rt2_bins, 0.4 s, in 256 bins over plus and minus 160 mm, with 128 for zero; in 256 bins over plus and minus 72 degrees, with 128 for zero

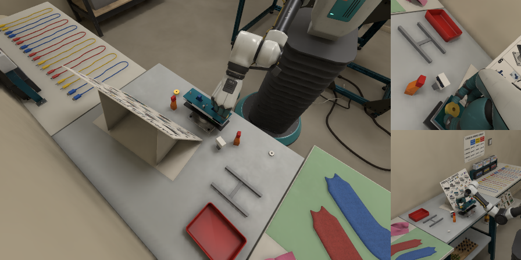R 660 -257 112, 0 -1 -100, 100 -2 0, 9, tips 17 29 124, 16 63 125, 7 43 67, -10 40 60, -21 40 54. Base. Camera 1039 -203 630, -45 -20 -87, -44 90 2

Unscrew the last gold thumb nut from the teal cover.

0 127 128 128 128 128 196 255 127 123 130 127 133 130 128 128 127 128 129 128 128 129 128 128 128 128
